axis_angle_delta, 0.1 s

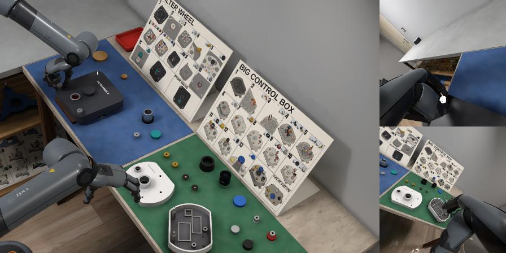R 465 -317 1095, 0 0 -100, 100 0 0, 96, tips 17 -13 122, 29 106 123, 6 107 125, -18 107 121. L 444 331 927, 0 0 -100, 92 -40 0, 16, tips 17 -30 123, 25 -62 125, 6 -64 125, -14 -43 56. Base. Camera 291 -1117 2180, 30 64 -71, 93 -35 8

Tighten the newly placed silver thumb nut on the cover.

right position: 0.0 0.0 0.0
left position: 0.0 0.0 0.0; gripper: 3.3; thumb: 0.0 0.7 0.0; index: 0.1 -1.1 -0.1; middle: 0.0 -0.9 -0.1; ring: 0.0 0.3 0.6
base: 0.0 0.0 0.0
